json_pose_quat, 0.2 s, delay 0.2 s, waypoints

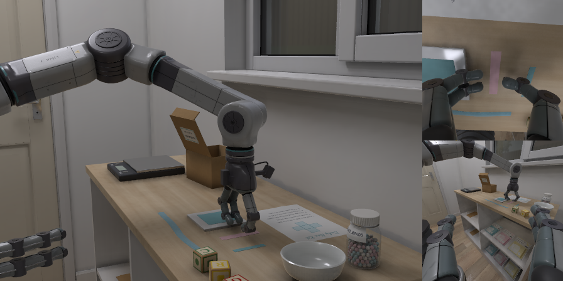R 484 -46 152, 0 100 -7, 100 0 7, 126, tips 0 -75 146, 12 74 147, -12 74 147. L 643 432 15, -1 0 -100, 71 -70 0, 29, tips 0 24 129, 12 -22 131, -12 -22 131. Camera 934 -486 388, -35 92 -19, 93 36 -1
{"right": {"position": [0.484, -0.046, 0.152], "rotation": [0.465, -0.498, -0.535, -0.500], "gripper": 0.126, "thumb": [0.000, -0.075, 0.146], "index": [0.012, 0.074, 0.147], "middle": [-0.012, 0.074, 0.147]}, "left": {"position": [0.643, 0.432, 0.015], "rotation": [0.001, -0.923, -0.386, 0.003], "gripper": 0.029, "thumb": [0.000, 0.024, 0.129], "index": [0.012, -0.022, 0.131], "middle": [-0.012, -0.022, 0.131]}}

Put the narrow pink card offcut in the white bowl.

{"right": {"rotation": [0.464, -0.498, -0.536, -0.499]}, "left": {"position": [0.643, 0.431, 0.008], "rotation": [0.001, -0.923, -0.385, 0.002], "middle": [-0.012, -0.022, 0.130]}}
